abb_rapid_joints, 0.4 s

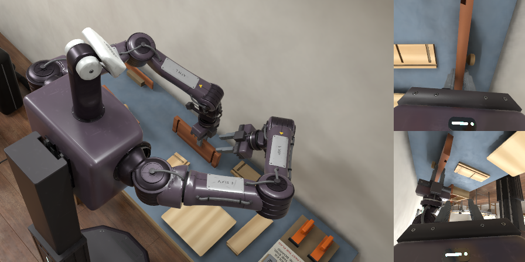R joints 99 56 -110 90 -62 54 7, 463 -177 225, -29 72 -63, -85 -50 -18, 42. L joints 93 -9 -121 62 -63 17 72, 515 -63 75, 0 0 -100, 100 -3 0, 18. Torso joints 819. Base. Camera -322 -585 1367, 52 35 -78, 68 -72 13
T_ROB_R: MoveAbsJ [99.3,56.1,-110.4,90.0,-61.5,54.4,6.8], vmax, fine, tool0;
T_ROB_R: g_MoveTo 42.1;
T_ROB_L: MoveAbsJ [93.1,-9.0,-120.9,61.6,-63.0,16.7,72.3], vmax, fine, tool0;
T_ROB_L: g_MoveTo 18.4;
Set_torso [818.7];
Set_base [0.0,0.0,0.0];

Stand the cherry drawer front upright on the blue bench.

T_ROB_R: MoveAbsJ [99.3,56.2,-110.3,90.2,-61.5,54.4,6.9], vmax, fine, tool0;
T_ROB_L: MoveAbsJ [92.8,-9.1,-121.0,61.6,-62.8,16.5,72.5], vmax, fine, tool0;
T_ROB_L: g_MoveTo 42.4;
Set_base [0.1,0.0,0.0];
